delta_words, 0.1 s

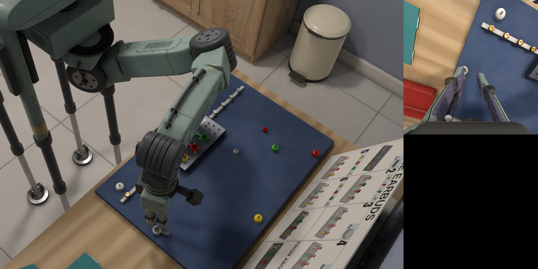R -17 935 436, 0 100 1, 29 -1 96, 26. Base. Camera 1006, 6 82 57, 100 -8 0

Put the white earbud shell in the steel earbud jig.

R left 4 down 13 near 14 tipnear 1 ccw 1 B500500500
